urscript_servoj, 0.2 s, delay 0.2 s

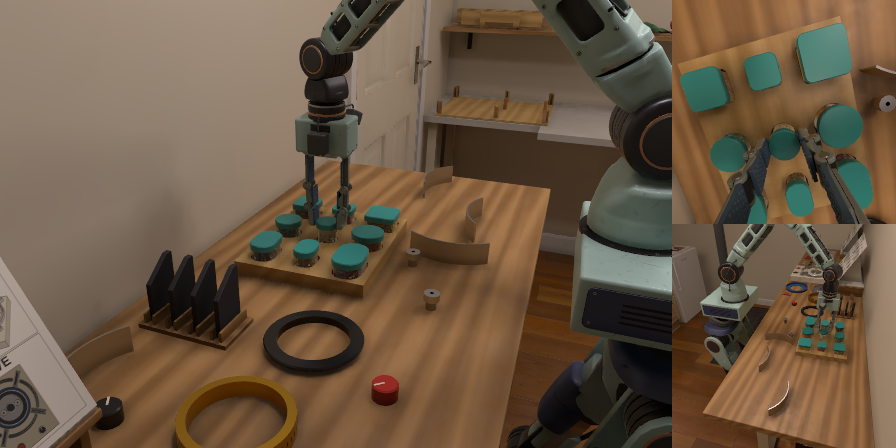R joints -9 35 -21 102 16 46 69, 524 -62 77, 0 -1 -100, -100 -2 0, 41. Torso joints 406. Base. Camera 145 845 496, 34 -85 -41, -93 -37 0
servoj([-0.1611, 0.6160, -0.3699, 1.7747, 0.2818, 0.8053, 1.2066])
rq_move(180)
set_torso([0.406])
set_base([0.000, 0.000, 0.0000])

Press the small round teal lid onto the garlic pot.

servoj([-0.1480, 0.6166, -0.3609, 1.7822, 0.2946, 0.7929, 1.1904])
rq_move(253)
